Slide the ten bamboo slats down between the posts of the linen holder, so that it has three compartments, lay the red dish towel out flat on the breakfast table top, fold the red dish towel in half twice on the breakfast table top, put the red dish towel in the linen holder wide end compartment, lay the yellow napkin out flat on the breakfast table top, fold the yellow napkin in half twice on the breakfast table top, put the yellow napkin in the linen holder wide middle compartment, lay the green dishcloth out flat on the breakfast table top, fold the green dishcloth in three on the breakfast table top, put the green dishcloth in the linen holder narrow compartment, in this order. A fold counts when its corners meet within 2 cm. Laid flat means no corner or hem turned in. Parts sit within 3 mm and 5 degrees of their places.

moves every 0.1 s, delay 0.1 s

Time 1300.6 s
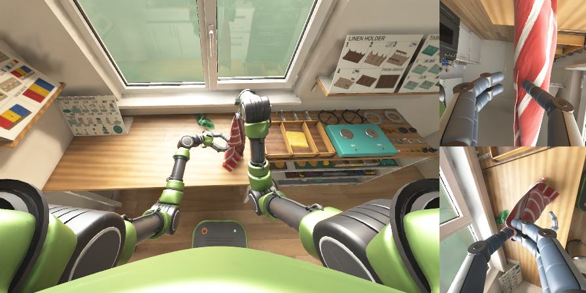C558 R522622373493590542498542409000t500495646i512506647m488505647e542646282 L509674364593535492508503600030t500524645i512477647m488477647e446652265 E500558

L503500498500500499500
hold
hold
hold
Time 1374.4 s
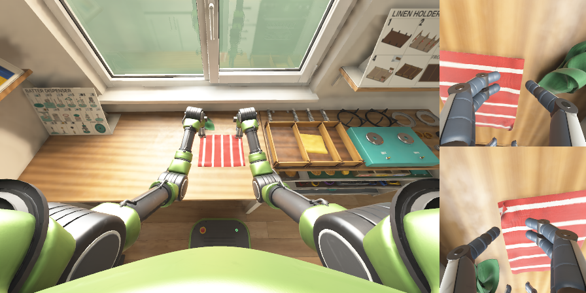C558 R527684392491600499499498400042t500470645i512529647m488529647e546642291 L472685393508600498499502600042t500530646i512471647m488471647e452641293 E500558

R500482495 L499482493
R500488496 L500488495
L500493497
hold
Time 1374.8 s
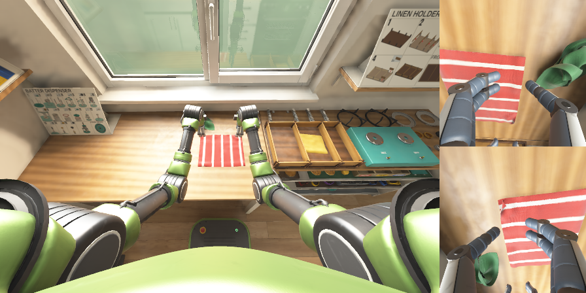C558 R527679391491600500500500400042t500470645i512529647m488529647e546642290 L472680392508600500500500600042t500530646i512471647m488471647e452642291 E500558

hold
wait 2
R500503499501501501500
R501507500502503501500
R502513501504505502500
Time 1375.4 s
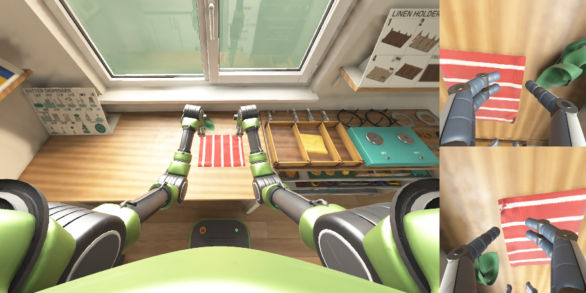C558 R527679391491600500499500400042t500470645i512529647m488529647e546642290 L472679392508600499500501600042t500530646i512471647m488471647e452642291 E500558

R502517503505506503500
R502519504506507504500
R502520504506507504500
R503519504506507504500
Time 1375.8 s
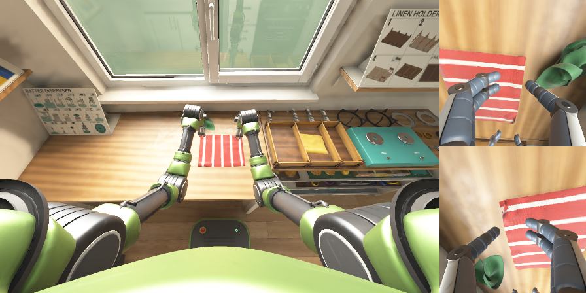C558 R527684393488599506493505400042t500470645i512529647m488529647e546644288 L472679392508600499500501600042t500530646i512471647m488471647e452642291 E500558

R503517503506507503500
R504515504505506503500
R504514504504505503500
R504513505503504502500
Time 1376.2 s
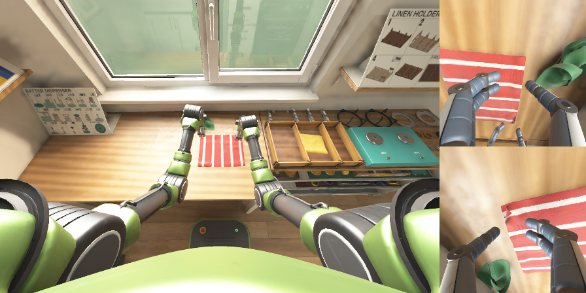C558 R528690394485598512485510402042t500470645i512529647m488529647e547645285 L472679392508600499500501600042t500530646i512471647m488471647e452642291 E500558

R504512505503504502500
R503510505503503502500
R503508505502503502500
R503505505
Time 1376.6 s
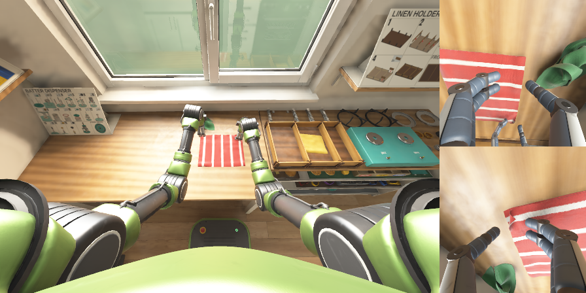C558 R529694396483597516481513403042t500470645i512529647m488529647e548646284 L472679392508600499500501600042t500530646i512471647m488471647e452642291 E500558

R503503507
R503501507
R503501507
R503499507
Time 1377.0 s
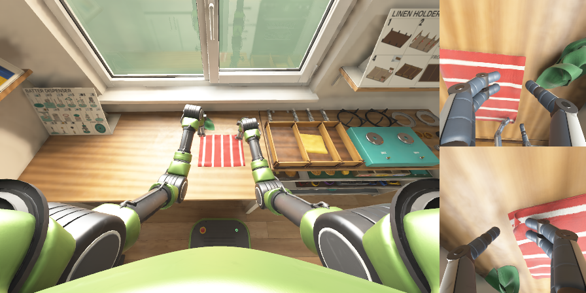C558 R530695398483597517480513403042t500470645i512529647m488529647e548645286 L472679392508600499500501600042t500530646i512471647m488471647e452642291 E500558

R503499508
R502499508501500500500
R502499508
R502500507
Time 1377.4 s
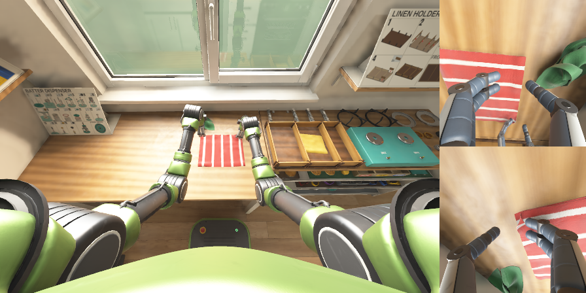C558 R531695401483597517480513403042t500470645i512529647m488529647e548644288 L472679392508600499500501600042t500530646i512471647m488471647e452642291 E500558

R503499506
R503499505
R503499504
R503499503
